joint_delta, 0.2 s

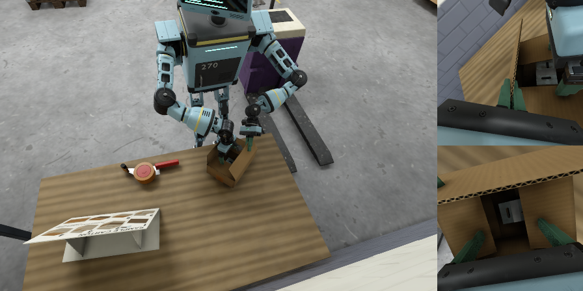R joints 96 20 -100 80 79 -67 24, 540 -72 101, 12 9 -99, 64 -77 1, 110. L joints 82 29 -94 104 8 -55 33, 564 32 148, 78 -34 -53, -62 -49 -61, 3. Torso joints 484. Base. Camera 1065 -351 1115, -49 21 -84, 30 95 5

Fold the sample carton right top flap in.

R498501500497501502496500 L500497499499499496499497 B500500500
